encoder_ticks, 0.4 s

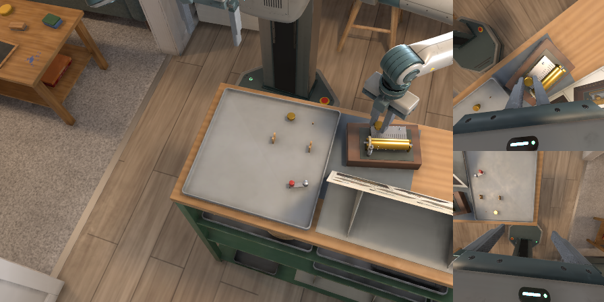R joints 110 11 -63 101 -63 114 -79, 442 11 1186, 0 0 -100, 0 -100 0, 128. L joints 77 86 -65 126 97 -101 -161, 405 477 943, 0 0 -100, 37 93 0, 24. Torso joints 622. Camera 1069 470 1955, -37 -31 -87, -43 89 -14
3297,2173,1328,3199,1334,3345,1147,128,2925,3028,1314,3486,3147,903,217,24,622

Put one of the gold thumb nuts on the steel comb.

3297,2173,1327,3200,1334,3345,1147,128,2925,3028,1315,3484,3149,902,197,17,622
